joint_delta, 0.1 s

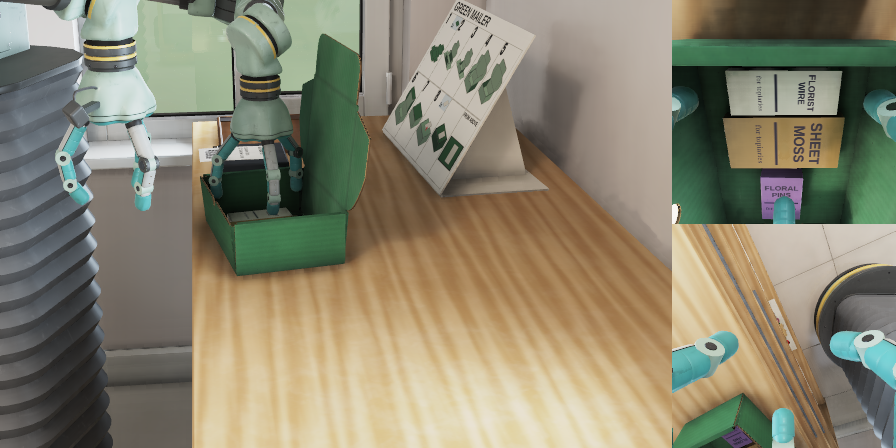R joints 110 48 -111 115 128 -94 -58, 444 -239 950, 0 0 -100, -87 50 0, 74, tips 0 -45 147, 39 23 146, -39 22 147. L joints 79 28 -88 99 -134 106 100, 496 108 840, 0 0 -100, 45 89 0, 118, tips 0 69 147, 63 -36 147, -52 -29 146. Torso joints 333. Base. Camera 1042 -1345 1355, -27 90 -34, 96 28 0

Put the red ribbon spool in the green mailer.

R500500500500500500500501t500500500i500500500m499500500 L519502504508511515498501t500500500i500500500m500500500 B500500500
